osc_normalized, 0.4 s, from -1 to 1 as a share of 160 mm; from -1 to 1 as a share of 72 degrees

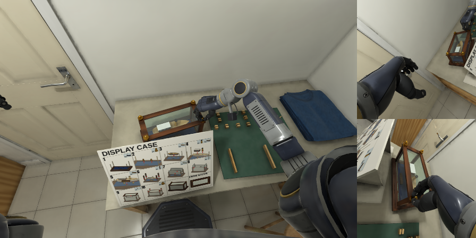R 477 -181 979, 2 1 -100, 36 93 2, 2, tips 15 38 123, 23 54 122, 5 56 123, -10 40 61, -21 40 55. L 373 413 1260, 18 -11 -98, -85 49 -21, 66, tips 15 -6 125, 21 -87 125, 4 -87 125, -12 -88 122, -27 -89 109. Base. Head -9 56. Camera 96 -9 1578, 55 -8 -83, -15 -99 0

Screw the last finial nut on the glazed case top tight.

[-0.007, 0.006, -0.015, 0.003, 0.002, -0.328, 1.00, 0.004, 0.004, -0.007, 0.000, 0.000, 0.000, 0.000, 0.000, 0.000, 0.001, 0.006, -0.019, -0.004, -0.002, -0.016, -0.004, 0.001, 0.001, 0.000, -0.002, 0.000, -0.37, 0.000, 0.000, 0.000, 0.000, 0.000, 0.000, 0.000, 0.000, 0.000, 0.000, 0.000, 0.000, 0.000, 0.000, 0.000, 0.000, 0.000, 0.000, 0.000, 0.000]
